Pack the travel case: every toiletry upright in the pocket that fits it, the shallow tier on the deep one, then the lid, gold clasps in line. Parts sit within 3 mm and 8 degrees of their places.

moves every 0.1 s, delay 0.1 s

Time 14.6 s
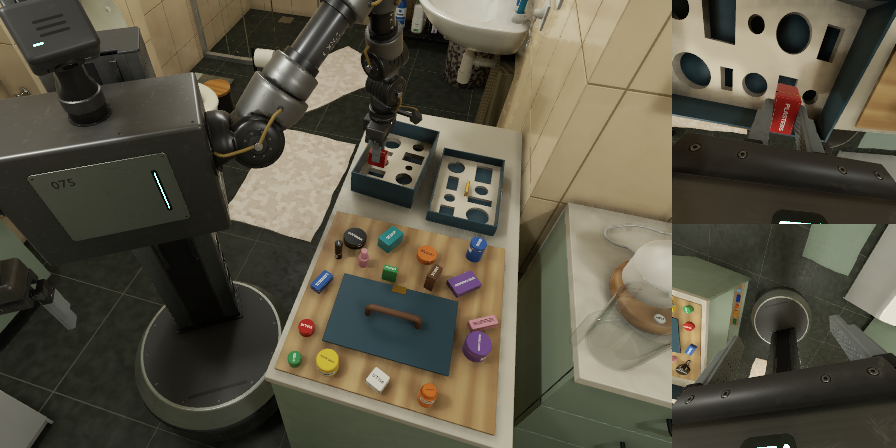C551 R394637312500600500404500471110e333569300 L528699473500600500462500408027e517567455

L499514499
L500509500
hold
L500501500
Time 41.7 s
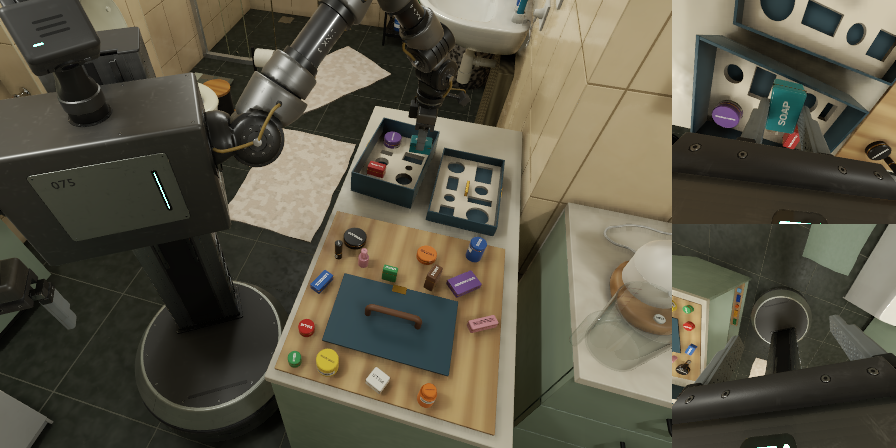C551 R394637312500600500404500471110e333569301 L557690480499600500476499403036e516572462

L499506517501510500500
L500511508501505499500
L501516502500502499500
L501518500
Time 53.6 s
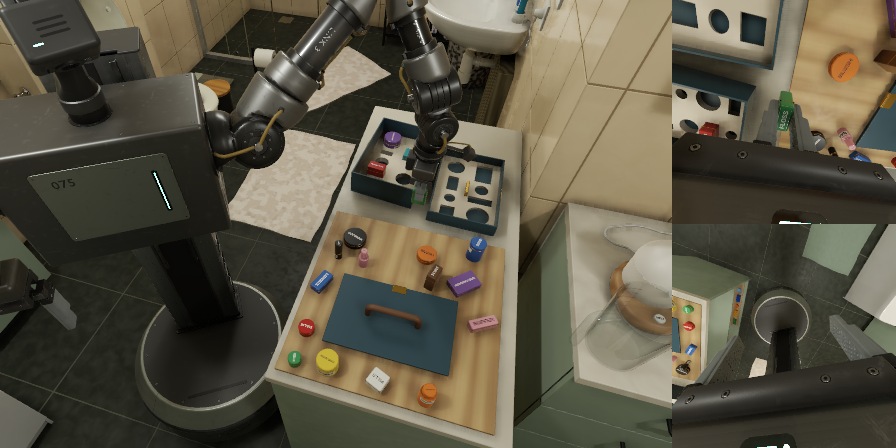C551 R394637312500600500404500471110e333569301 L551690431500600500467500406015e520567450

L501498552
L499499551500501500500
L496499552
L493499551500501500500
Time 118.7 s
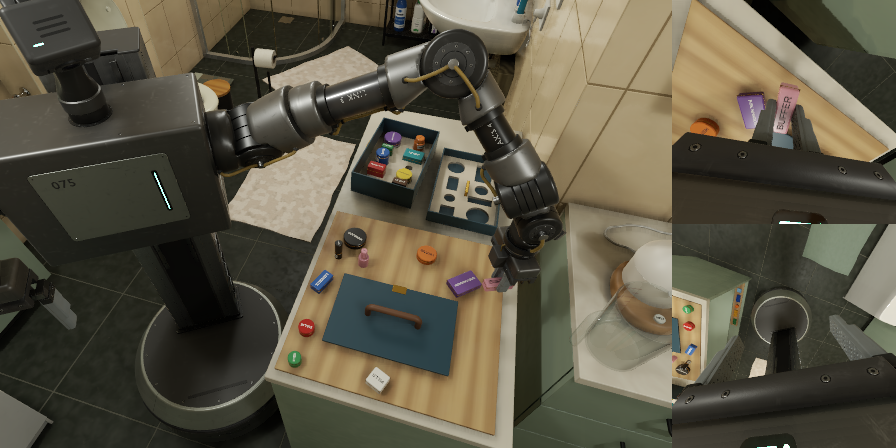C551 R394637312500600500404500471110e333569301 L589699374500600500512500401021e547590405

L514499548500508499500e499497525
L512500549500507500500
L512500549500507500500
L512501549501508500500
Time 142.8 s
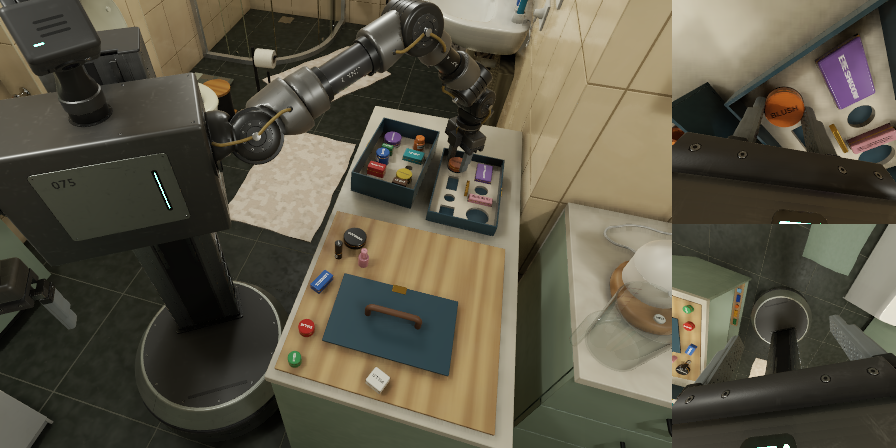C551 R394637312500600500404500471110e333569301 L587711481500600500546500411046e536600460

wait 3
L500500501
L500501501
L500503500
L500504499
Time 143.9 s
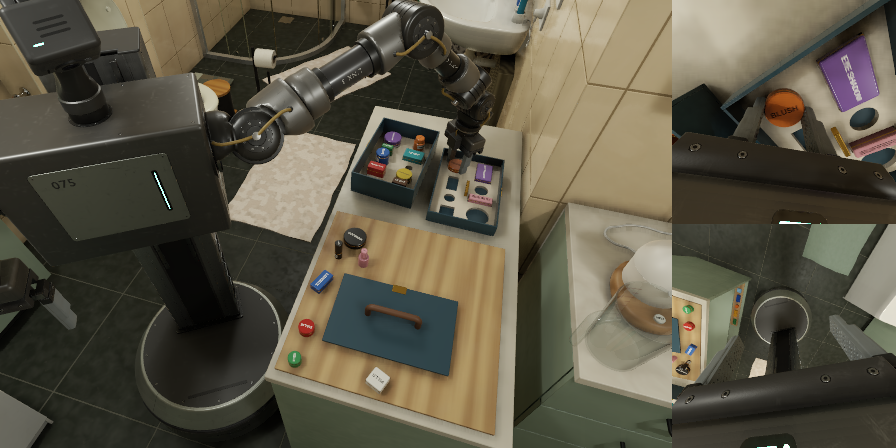C551 R394637312500600500404500471110e333569301 L587713481500600500546500411046e537602460

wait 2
L500500499500500500514
L500500500500500500506
hold
L500499500
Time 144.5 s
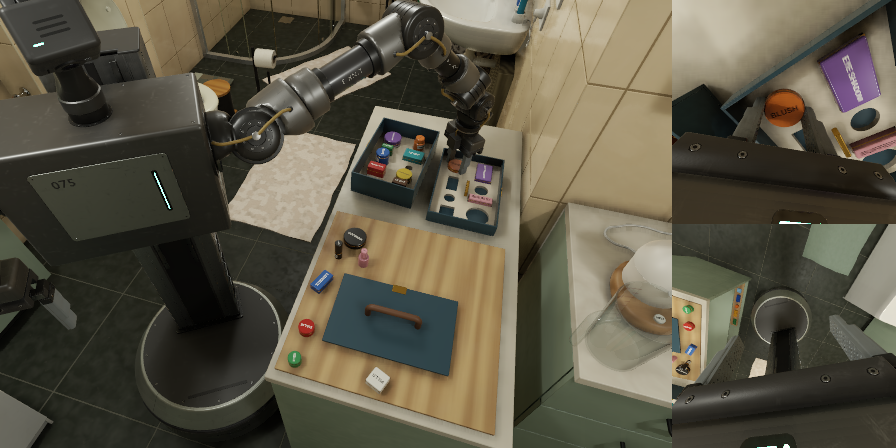C551 R394637312500600500404500471110e333569301 L587713481500600500546500411053e537602460

hold
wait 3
L500497500
L500492500
L499482500
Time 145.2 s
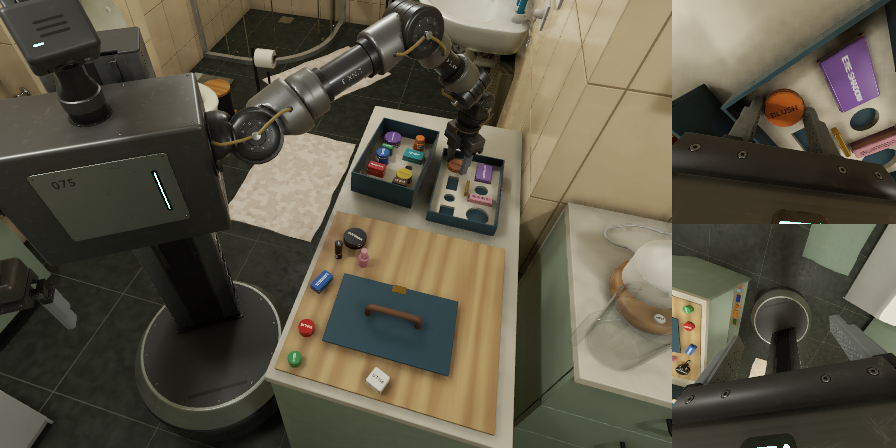C551 R394637312500600500404500471110e333569301 L587713481500600500546500411052e537602460

L498473500
L499469499
L500470498
L501478497
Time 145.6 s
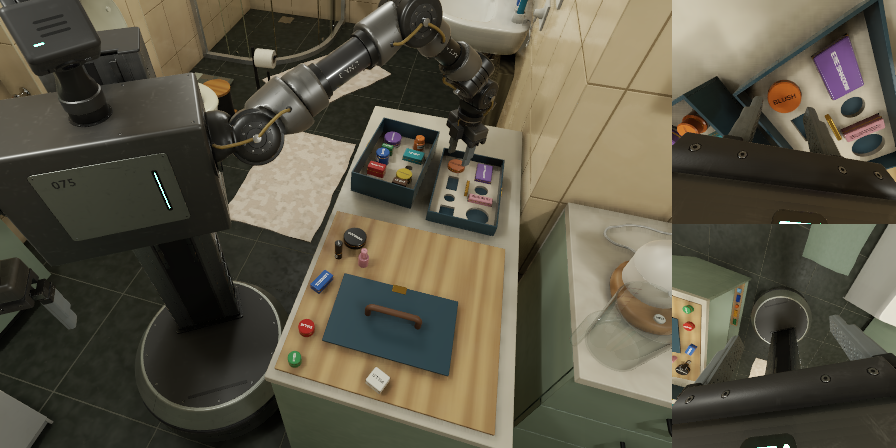C551 R394637312500600500404500471110e333569301 L587703481501600500546500411052e534595460

L502487495500499500500
L504495488500498500500
L506498479500498500497
L508500468500498500500
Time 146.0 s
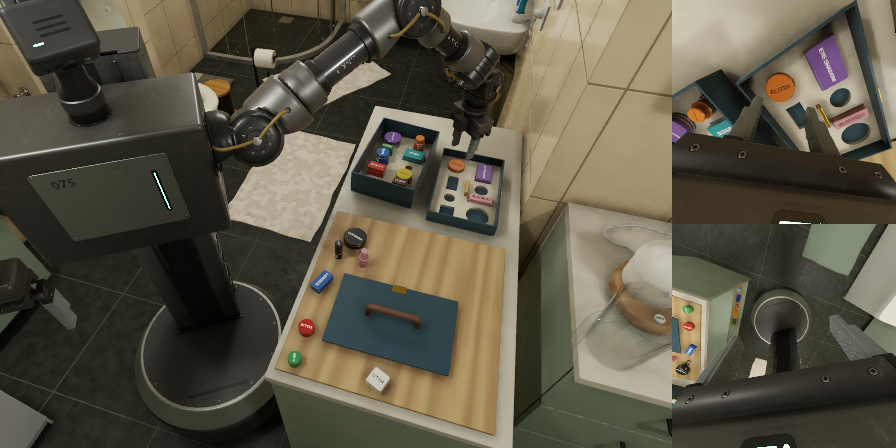C551 R394637312500600500404500471110e333569301 L587696478501600500547500412052e533590458

L509500459500497500500
L509499452499497500500
L509499449500497500500
L507500448500497500500
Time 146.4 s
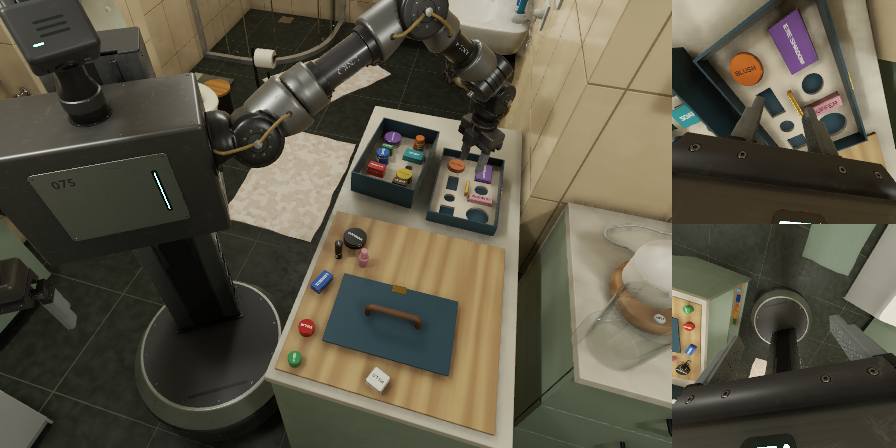C551 R394637312500600500404500471110e333569301 L591696462501600500550499413049e535589452

L505500448500496500500
L503499448
L501498449500497500500
L498499449499497501500
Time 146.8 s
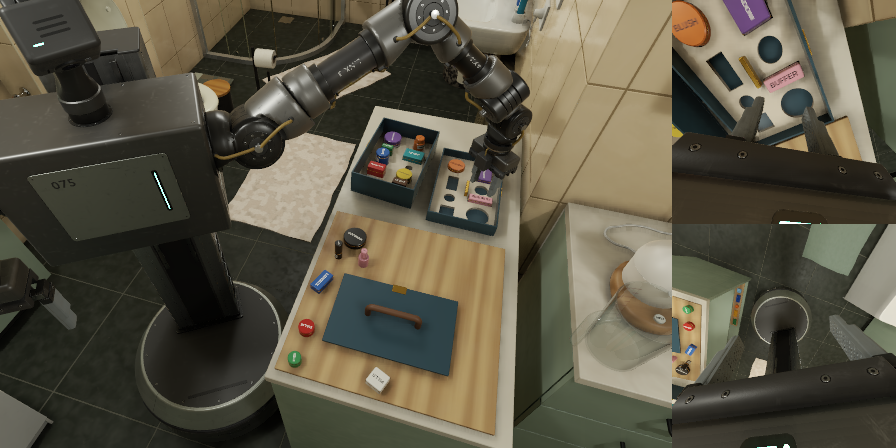C551 R394637312500600500404500471110e333569301 L594696440501600500554500416049e539588444

L495500449499496500500
L494501448500497500500
L494501446500497500500
L491501447500497500500
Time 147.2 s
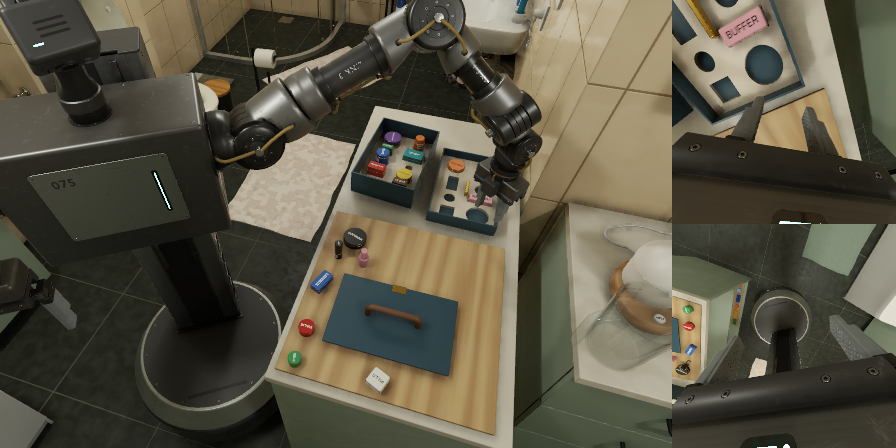C551 R394637312500600500404500471110e333569301 L592696419501600500558500419049e542588438

L487501449500497500500
L484501451500497500500
L483499451499497500500e506503479
L481499452499497500500e505501478
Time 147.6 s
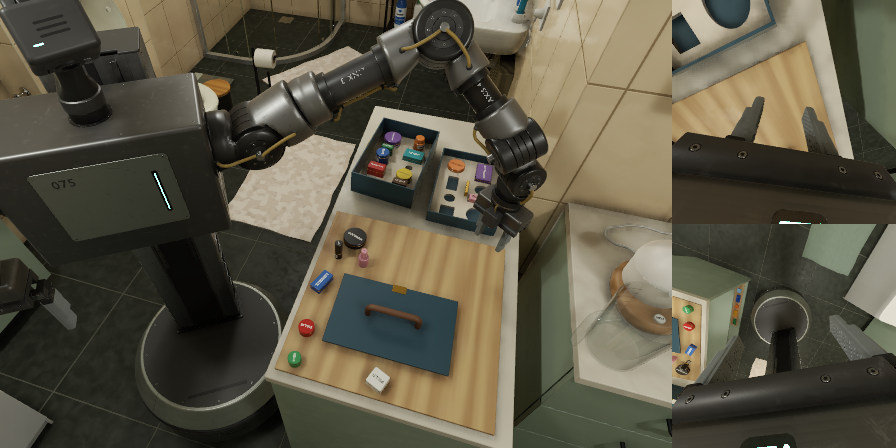C551 R394637312500600500404500471110e333569301 L588697397501600501562500421049e545591430

L478499452500497500500
L476499452500496500500
L474499451499497501500
L473498453499497501500
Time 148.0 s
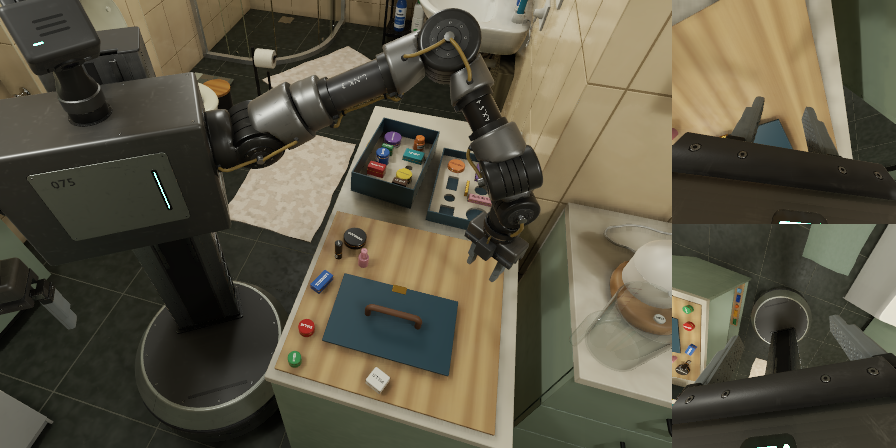C551 R394637312500600500404500471110e333569300 L579696377501600501566500425049e547591419

L472497455500497500500
L468497457500497500500
L464498459499497500500
L462500462499497500500
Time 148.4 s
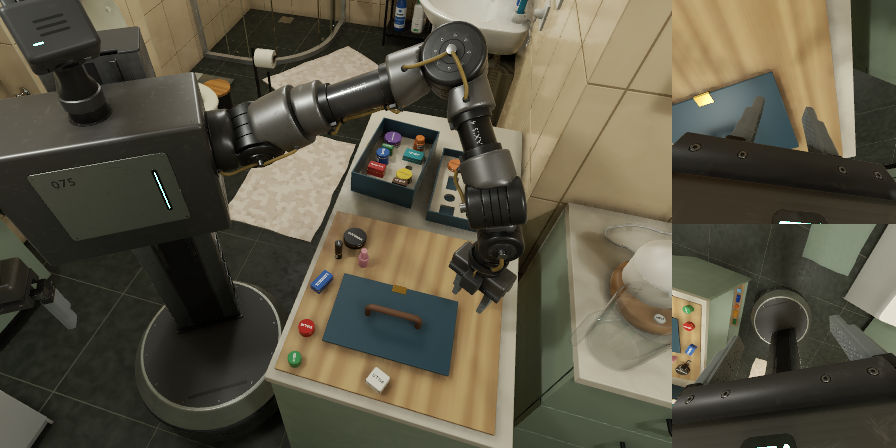C551 R394637312500600500404500471110e333569300 L567695358501600501569500428049e547590406

L462501463500497501500
L461502464500497501500
L458502466499497500500
L457501469499497500500
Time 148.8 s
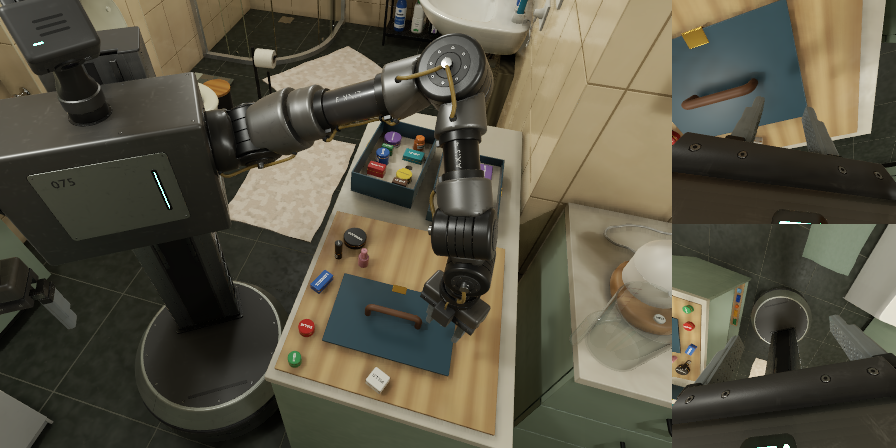C551 R394637312500600500404500471110e333569300 L551696342500600501572500431049e544588392

L458500472500497501500
L458500476500497501500
L459501480500497500500
L466501484500497500500
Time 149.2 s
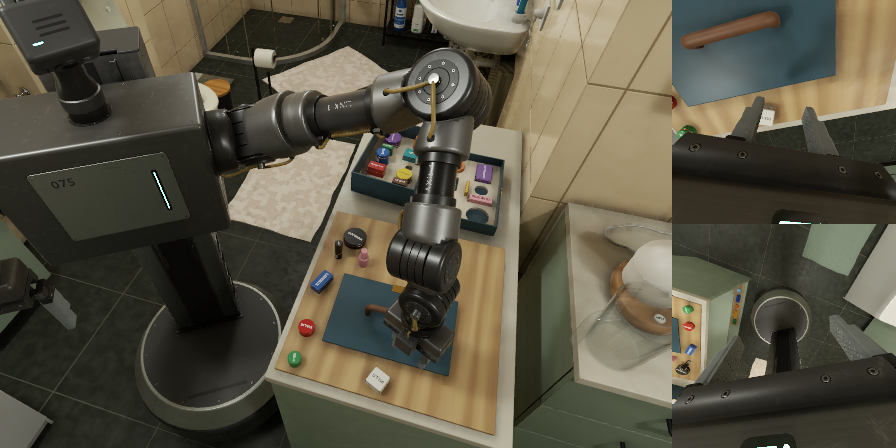C551 R394637312500600500404500471110e333569301 L534696330500600501575500434049e539586378

L473502488499497501500e496505486
L483507492e501511491
L493513497e502512493
L499518500500500500500e502512492
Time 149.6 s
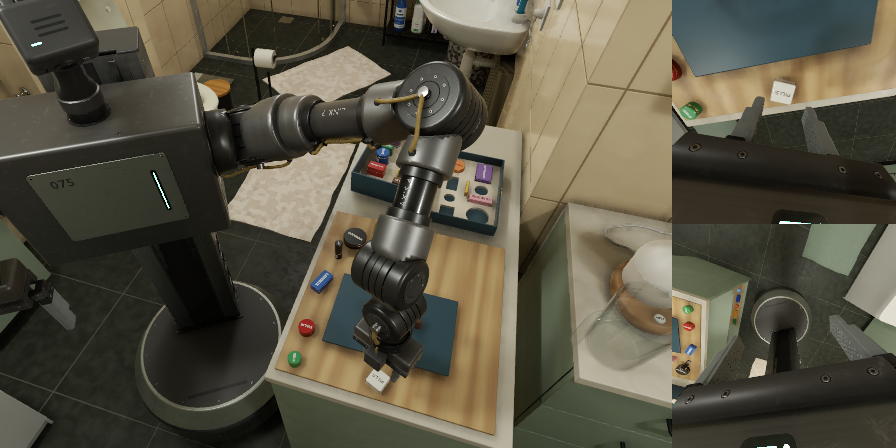C551 R394637312500600500404500471110e333569300 L522698325500600500578500437049e536588371

L501520501e503514492
L500521500
L500522500
L500519500
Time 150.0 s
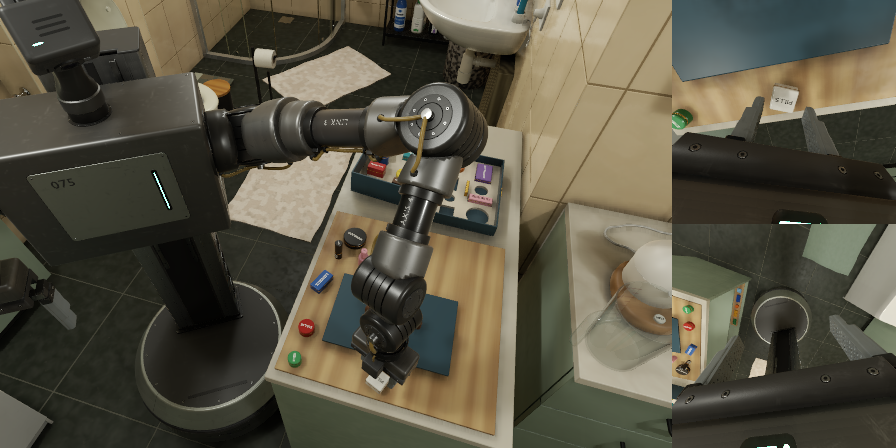C551 R394637312500600500404500471110e333569300 L522705325500600500578500437049e537593368

L500515500
L500509500
L500505500
hold
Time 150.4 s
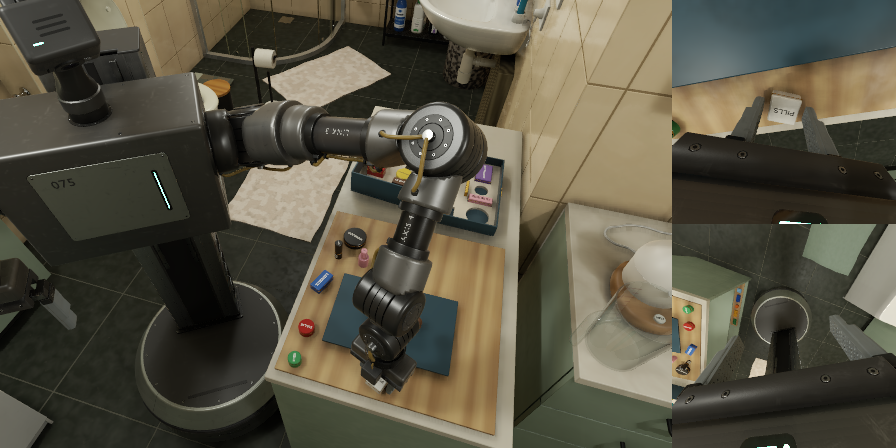C551 R394637312500600500404500471110e333569300 L522713325500600500578500437049e537598365

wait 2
L500500500500500500460
L500500500500500500460
L500500500500500500460
L500500500500500500460
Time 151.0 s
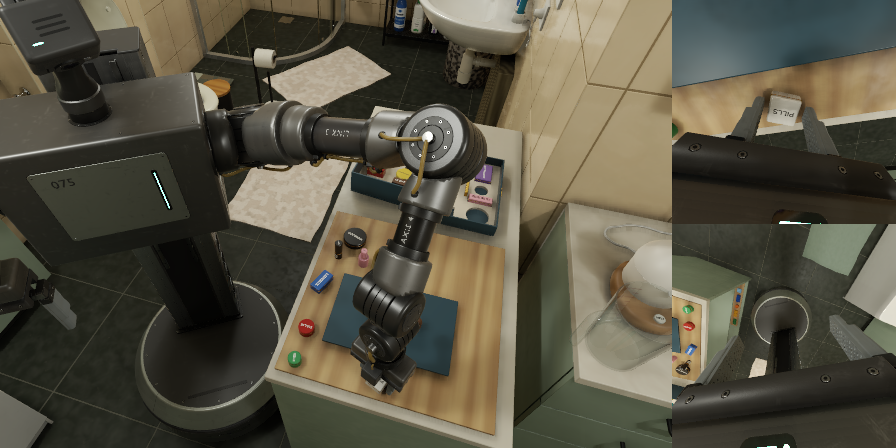C551 R394637312500600500404500471110e333569300 L522713325500600500578500437048e537598365

L500500500500500500465
hold
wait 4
L500497500
L500494500
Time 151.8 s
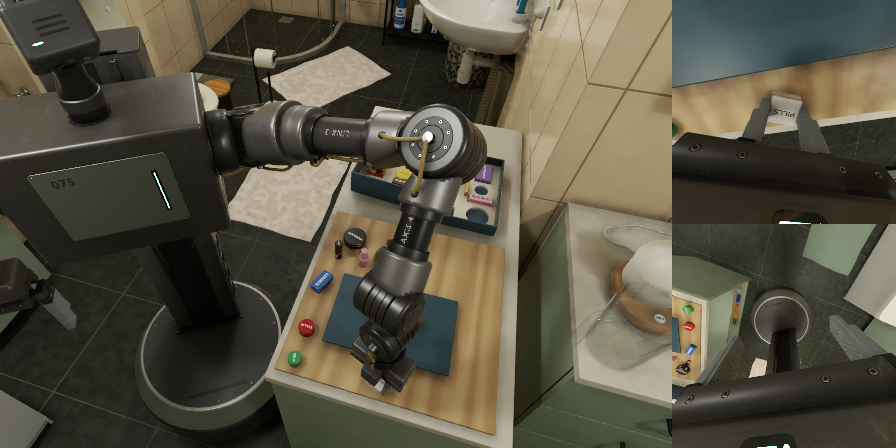C551 R394637312500600500404500471110e333569300 L522713325500600500578500437035e537598365

L500488501
L500481502
L500475502
L500473501
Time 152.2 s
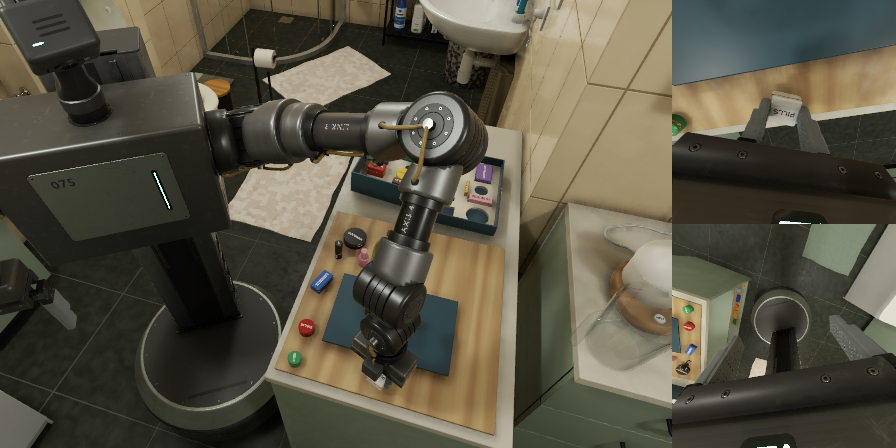C551 R394637312500600500404500471110e333569300 L522707325500600500578500437035e537595367

L502473501
L505476502501499500500
L512482507501498500500
L520489512500497500500
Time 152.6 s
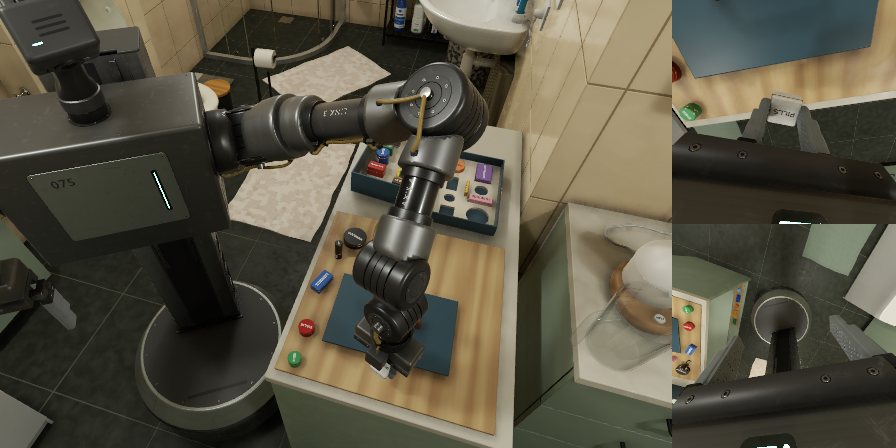C551 R394637312500600500404500471110e333569300 L523697326500600500578500438035e537588372

L528495518500497500500
L535499523500496500500
L539500530500496500500
L539500535500496500500
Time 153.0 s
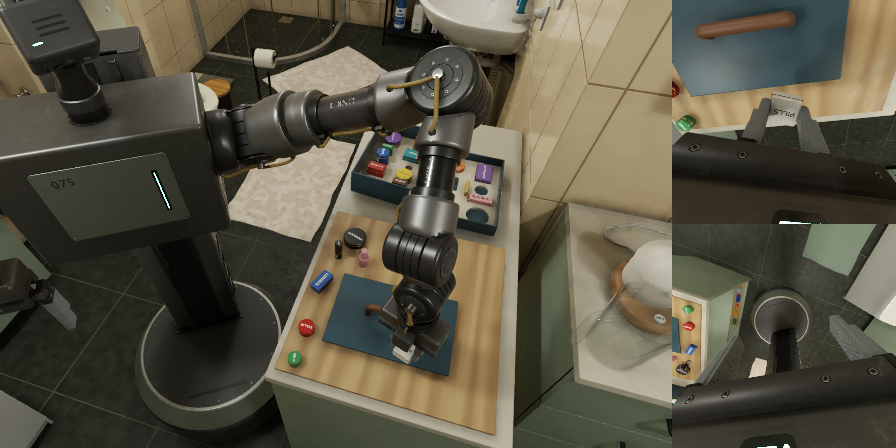C551 R394637312500600500404500471110e333569300 L536695334500600500581500442035e541587383

L537499539500496499500
L534499542500496499500
L532500543500496499500
L531502542501496500500
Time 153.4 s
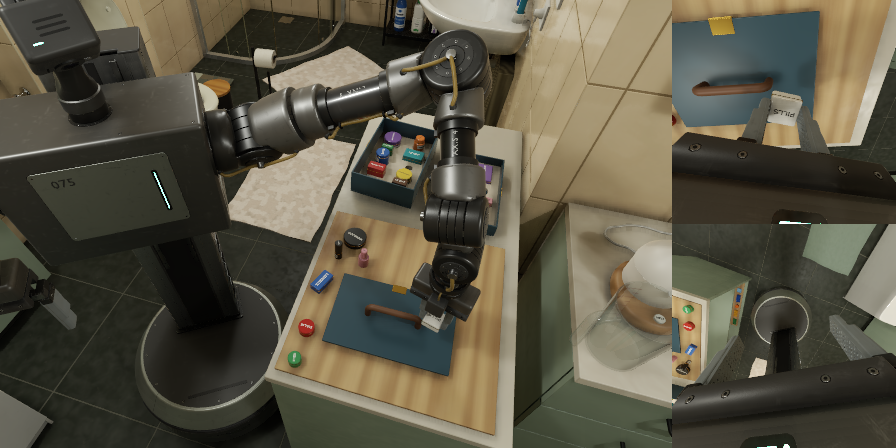C551 R394637312500600500404500471110e333569300 L551694351500600499585500447035e547591401

L530502544501496500500
L527501545501496499500
L524500546500496499500
L521499546501496499500
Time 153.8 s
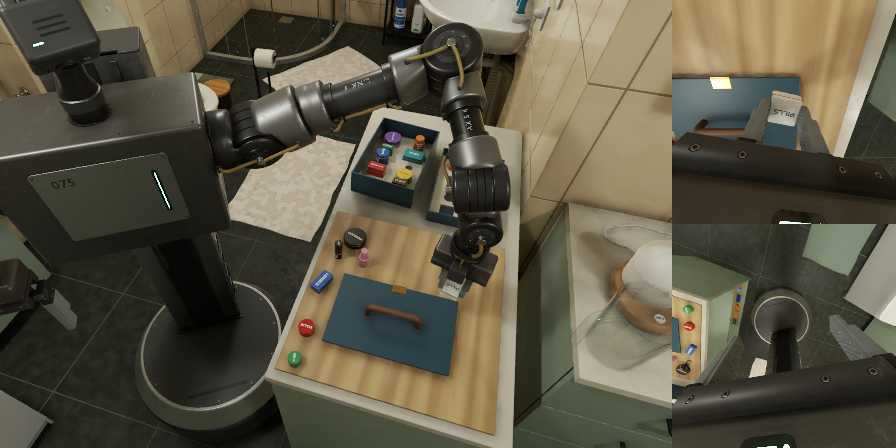C551 R394637312500600500404500471110e333569300 L561695367499600500587500451035e550598421

L520498548501496500500
L519497551501496500500
L517497552500496500500
L513498551500496499500
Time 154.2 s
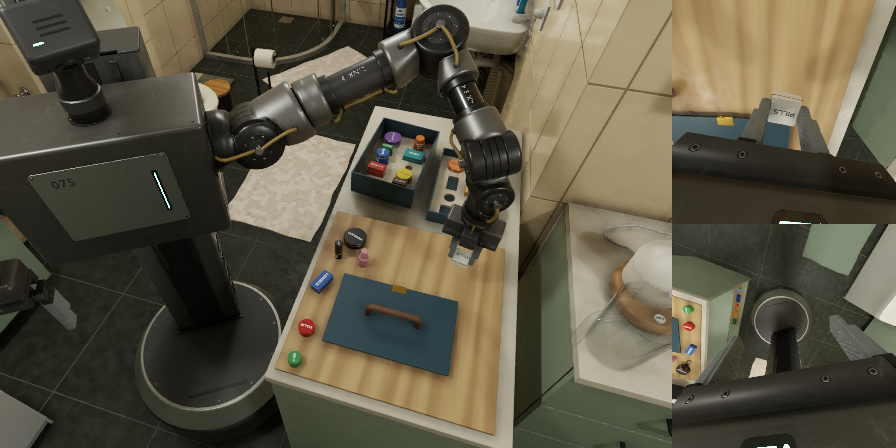C551 R394637312500600500404500471110e333569300 L571695389499600500590501456035e546597436

L510499552500495499500
L507500553501495500500
L505500554501496500500
L503500553500496500500
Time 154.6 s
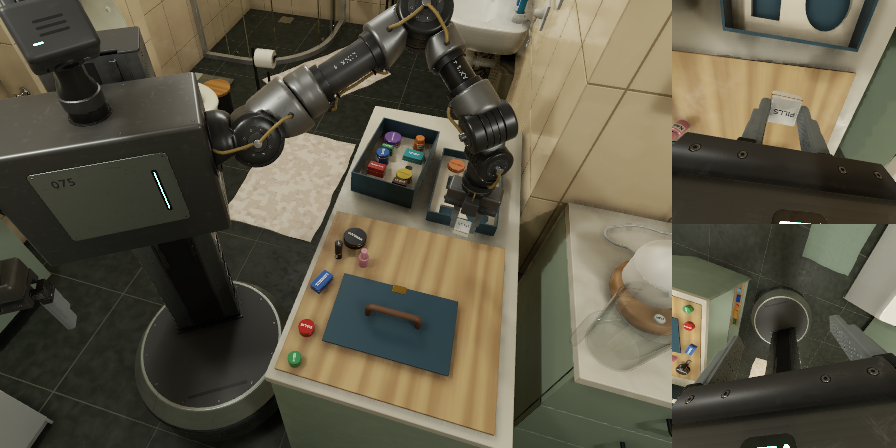C551 R394637312500600500404500471110e333569300 L574695411499600500593500462035e539590447

L500499550500496500500
L498500545500496500500
L497501537500497500500
L497504529500497500500
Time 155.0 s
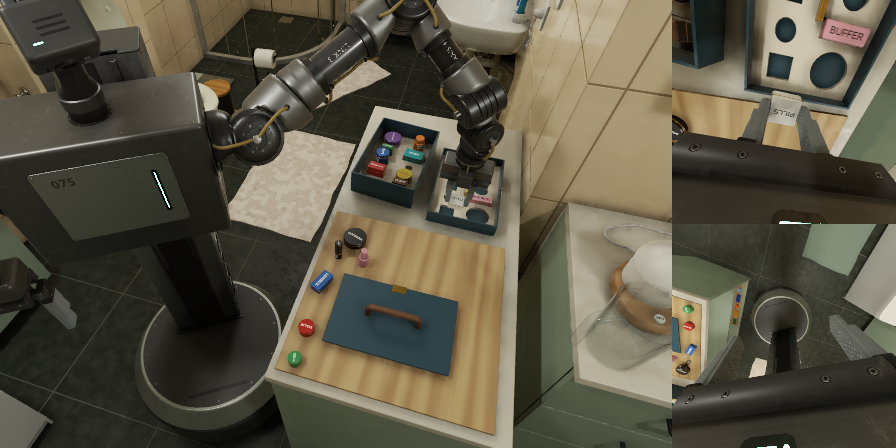C551 R394637312500600500404500471110e333569300 L574695431500600500595500468035e532586456

L498510519
L500516510
L500521504
L500523501
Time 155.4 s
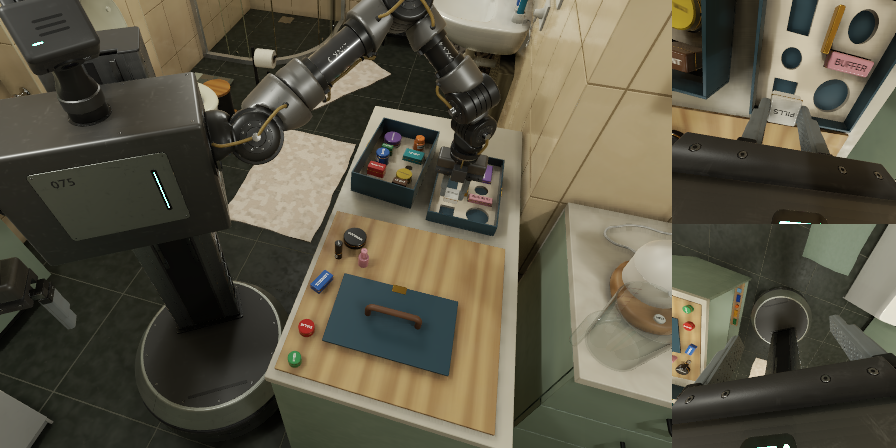C551 R394637312500600500404500471110e333569300 L574699438499600500595501469035e530588460

L499522500
L500518499
L499512499
L499507500
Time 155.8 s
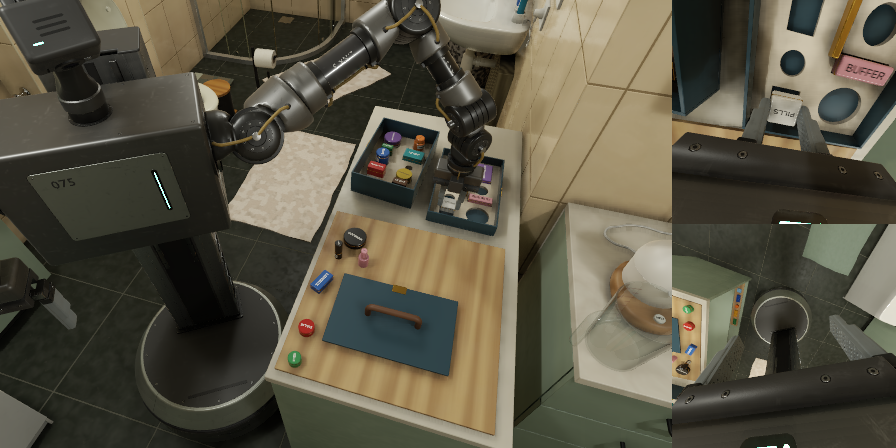C551 R394637312500600500404500471110e333569300 L574708438499600500595501469035e534593459

hold
L500500500500499500500
hold
hold
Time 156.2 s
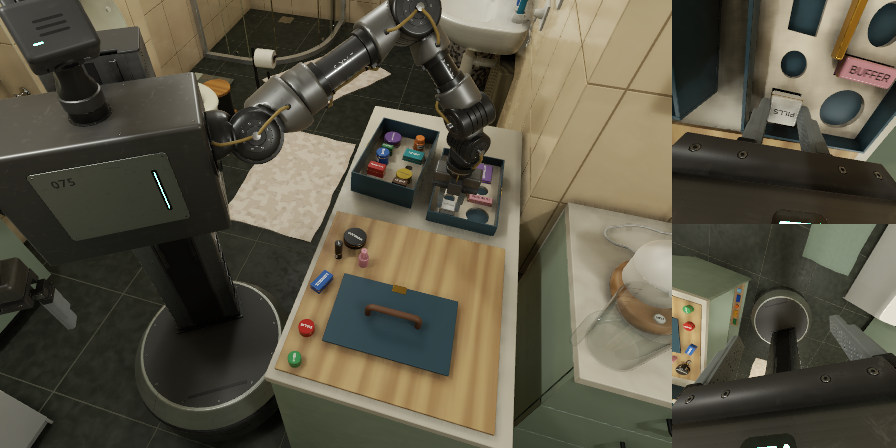C551 R394637312500600500404500471110e333569300 L574710438499600500595500470035e534595459

hold
L500501499500500499500
hold
L499502500
L499504500
L500506500
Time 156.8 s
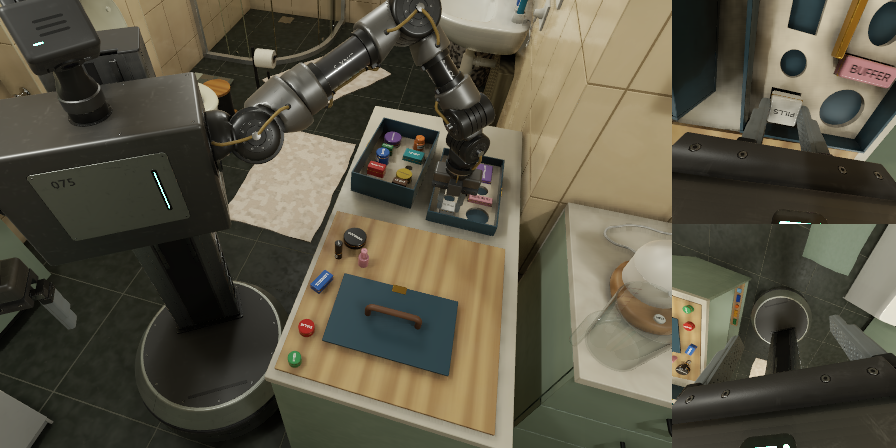C551 R394637312500600500404500471110e333569300 L574710438500600500595500470035e534595459

L501505500
L501504500
L500502500
hold
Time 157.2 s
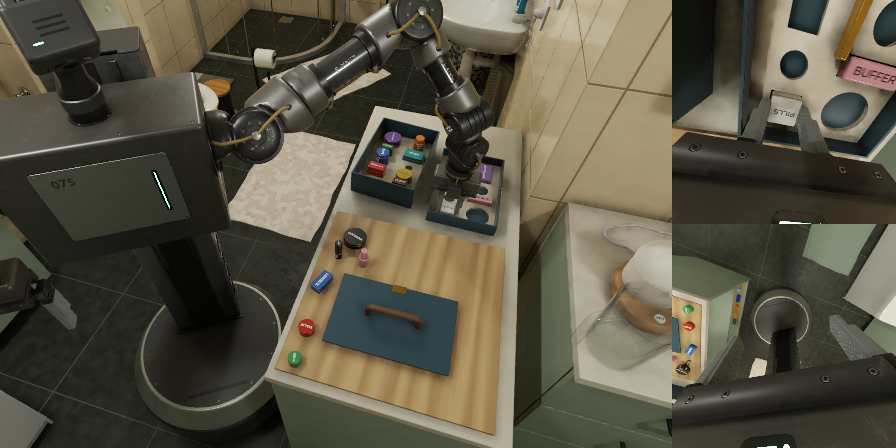C551 R394637312500600500404500471110e333569300 L574712438500600500595500470035e535596459

hold
L500500499500500500514
L500500499500500500506
hold
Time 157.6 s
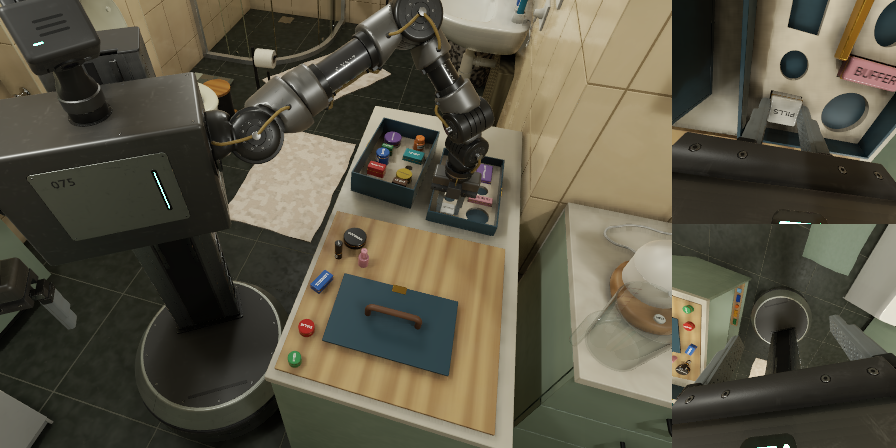C551 R394637312500600500404500471110e333569300 L574713438500600500595500470035e535596459

hold
hold
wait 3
R500498500 L500498501
R500493500e500494500 L500493501e500493499
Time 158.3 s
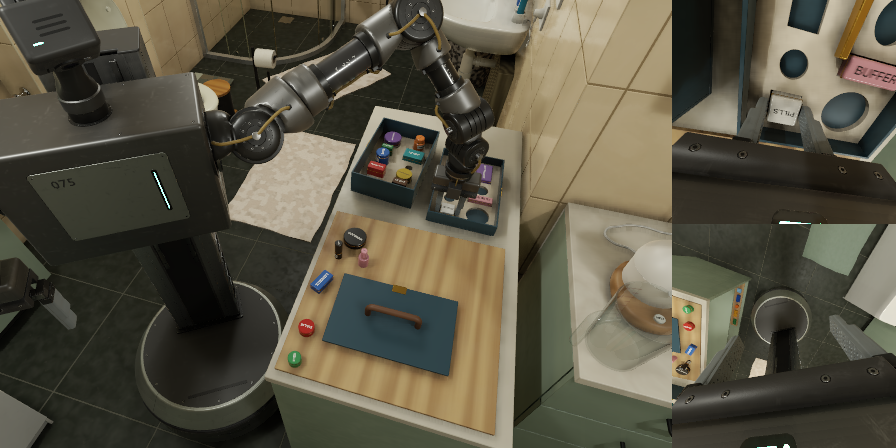C551 R394637312500600500404500471110e333569300 L574713438500600500595500470041e536596459

R500486500e500486500 L500486500e501485498
R499480500e500479500 L499479500e501479499
R499475500e500476501 L499474499e499476500
R499473500e500475502 L500472500e498475501
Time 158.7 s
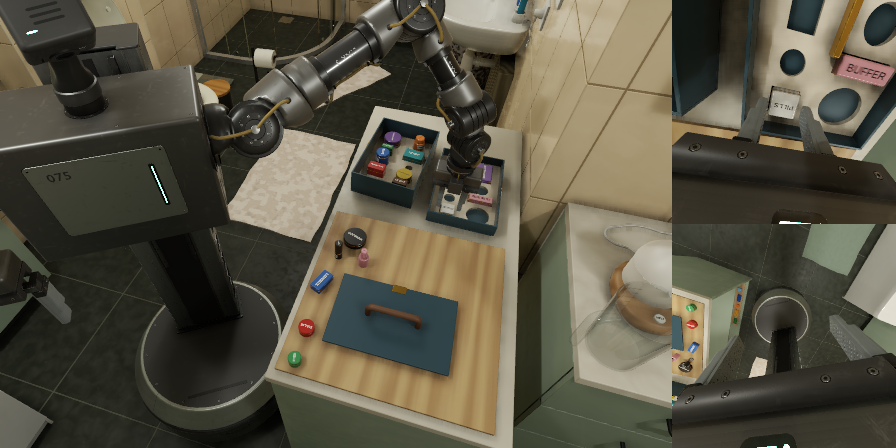C551 R394632312500600500404500471110e333564301 L574707438500600500595500470041e535591459

R500474500e500476502 L500474500e499476500
R500476500e500477501 L500477500e500478500
R500478500e500478500 L500479500e501479500
R500478500e500478500 L500478500e500478500
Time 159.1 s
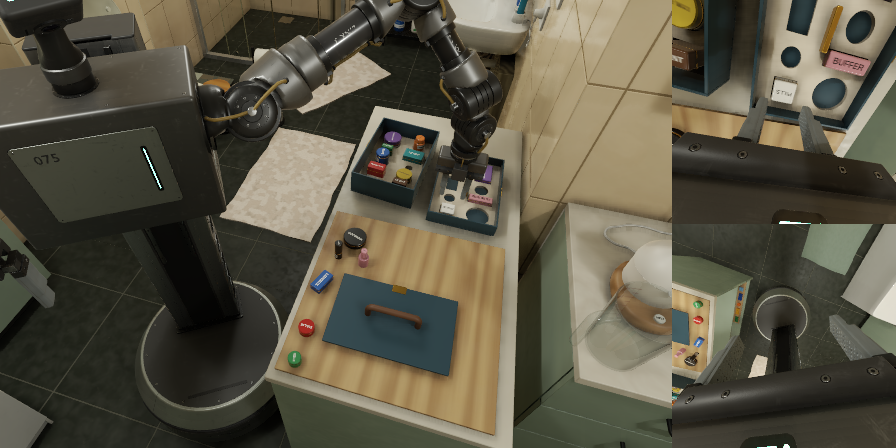C551 R394621312500600500404500471110e333554301 L574696438500600500595500470041e535581459

R500480500e500479499 L500479500e500479500
R500478500e500478500 L499478500e500478500
R500479500e500479500 L499478500e500479500
R500479500e500479500 L500478501e500479500
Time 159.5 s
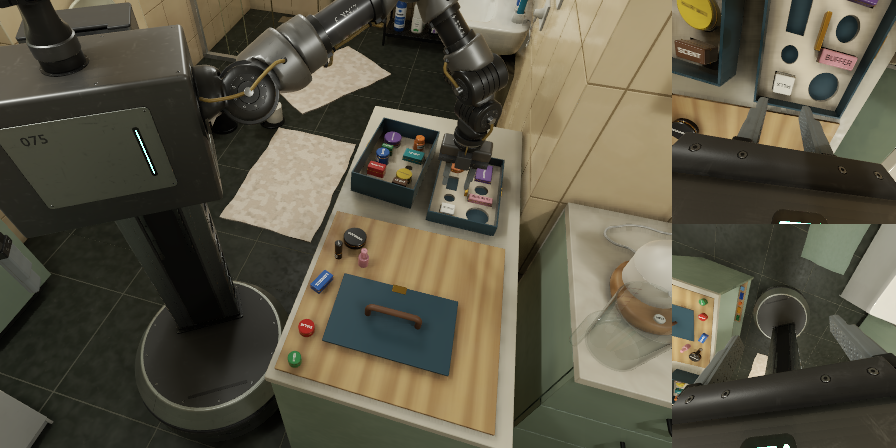C551 R394612312500600500404500471110e333544301 L574687438500600500595500470041e535572459

R500483500e500482498 L500483500e502482499
R500488500e500486497 L500489500e503487499
hold
hold
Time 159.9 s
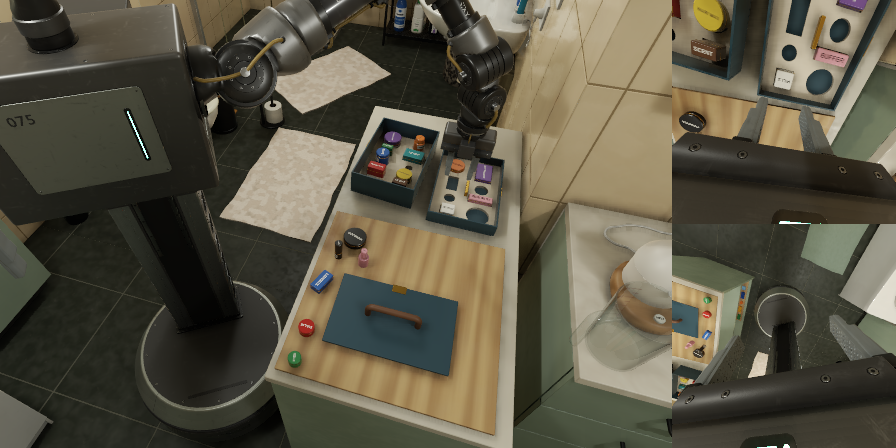C551 R394605312500600500404500471110e333537301 L574680438500600500595500470041e535564459

hold
hold
hold
hold
L500499498
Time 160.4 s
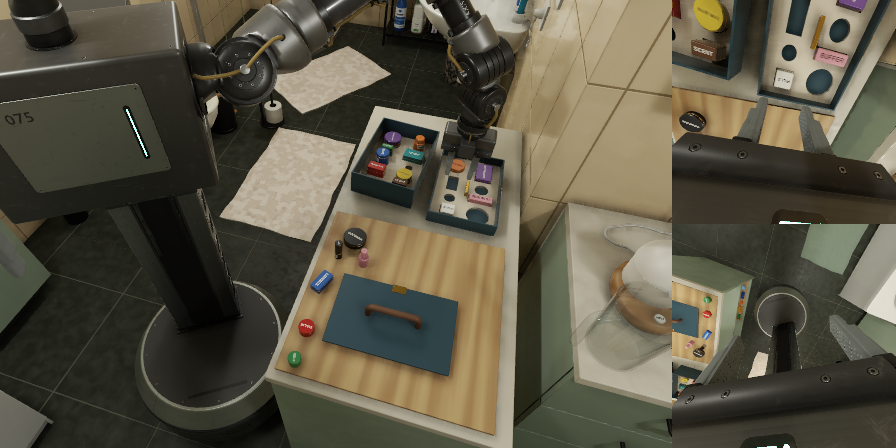C551 R394605312500600500404500471110e333537301 L574680438500600500595500470041e535564459

L500499496 B500500503
R501500500500499500500 L500500496500501500500 B500500506
R503500500 L500500496 B500500509
R505500500500499500500 L501500494500501500500 B500500512
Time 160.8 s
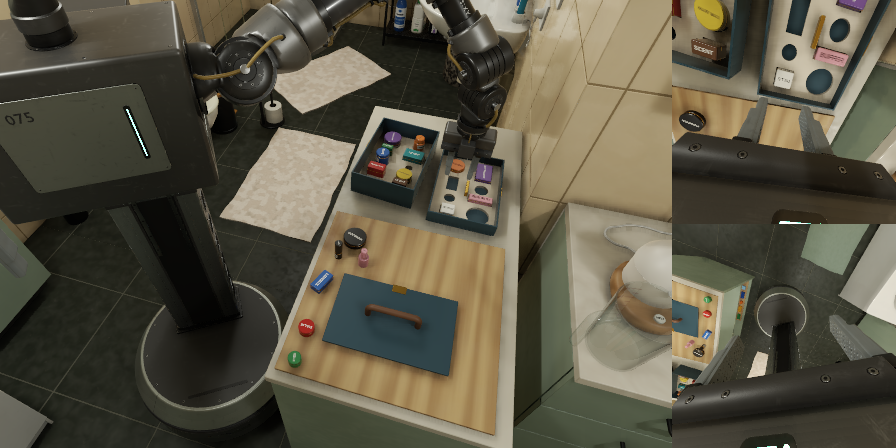C551 R395605312500600500405500470110e334537300 L574680438500600500596500470041e535564459

R505500500500499500500 L502500491500502500500 B500500514
R504500500500499500500 L502500487 B500500516
R503499500500499500500 L502499484500502500500 B500500518
R503500500500499500500 L503499481500503500500 B500500520
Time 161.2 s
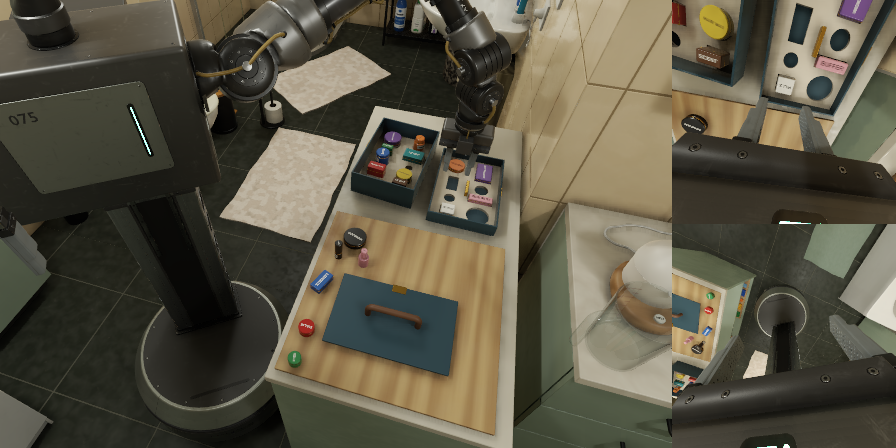C551 R401605312500600500406500465110e340537298 L573680442500600500596500472041e535565464

R503500501500499500500 L503500479500504500500 B500500521
R503500501500499500500 L504500476500504500500 B500500522
L504500475500504500500 B500500523
R501500500 L505500473500504500500 B500500524
